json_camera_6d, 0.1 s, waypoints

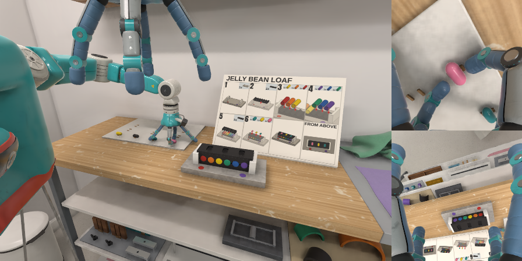R -61 -67 230, 1 93 37, -15 -36 92, 126, tips 0 -73 123, 72 0 123, 0 72 123, -72 0 123. L -94 46 800, 1 93 36, -12 36 -93, 27, tips 0 20 111, 94 0 110, 0 -20 111, -94 0 110. Base. Camera 348, -1 -93 -37
{"right": {"position": [-0.061, -0.067, 0.230], "rotation": [-0.989, 0.062, -0.132, -0.145, -0.361, 0.921], "gripper": 0.126, "thumb": [0.000, -0.073, 0.123], "index": [0.072, 0.000, 0.123], "middle": [0.000, 0.072, 0.123], "ring": [-0.072, 0.000, 0.123]}, "left": {"position": [-0.094, 0.046, 0.800], "rotation": [0.993, 0.033, -0.114, -0.118, 0.361, -0.925], "gripper": 0.027, "thumb": [0.000, 0.020, 0.111], "index": [0.094, 0.000, 0.110], "middle": [0.000, -0.020, 0.111], "ring": [-0.094, 0.000, 0.110]}, "base": [0.000, 0.000, 0.000]}

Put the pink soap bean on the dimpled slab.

{"right": {"position": [-0.062, -0.068, 0.230], "rotation": [-0.989, 0.063, -0.131, -0.145, -0.361, 0.921], "gripper": 0.126, "thumb": [0.000, -0.073, 0.123], "index": [0.072, 0.000, 0.123], "middle": [0.000, 0.072, 0.123], "ring": [-0.072, 0.000, 0.123]}, "left": {"position": [-0.094, 0.047, 0.800], "rotation": [0.995, 0.026, -0.099, -0.101, 0.361, -0.927], "gripper": 0.018, "thumb": [0.000, 0.015, 0.111], "index": [0.096, 0.000, 0.109], "middle": [0.000, -0.015, 0.111], "ring": [-0.097, 0.000, 0.108]}, "base": [0.000, 0.000, 0.000]}
